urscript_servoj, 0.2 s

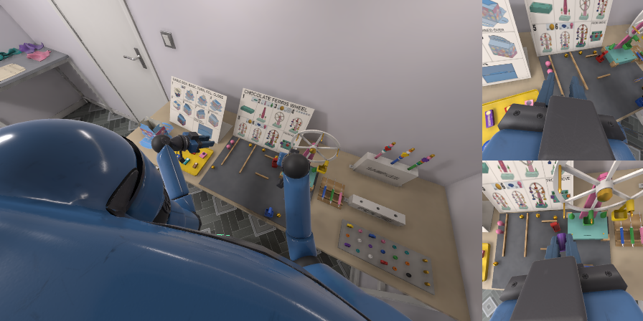R joints -35 12 122 -17 -96 19, 526 14 251, 65 9 -76, 13 -99 0, 16. L joints 48 3 116 55 -94 -58, 483 393 218, 76 -38 -53, -45 -89 0, 33. Torso joints 710. Base. Camera 93 30 823, 49 24 -84, 44 -90 0
servoj([-0.6061, 0.2126, 2.1216, -0.2996, -1.6748, 0.3393]) # right
rq_move(212) # right
servoj([0.8427, 0.0525, 2.0251, 0.9641, -1.6365, -1.0069]) # left
rq_move(167) # left
set_torso([0.710])
set_base([0.000, 0.000, 0.0000])

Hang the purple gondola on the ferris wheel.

servoj([-0.6090, 0.3333, 2.0563, -0.3796, -1.7519, 0.4058]) # right
rq_move(228) # right
servoj([0.8425, 0.0523, 2.0260, 0.9642, -1.6369, -1.0064]) # left
set_base([0.000, 0.000, -0.0001])
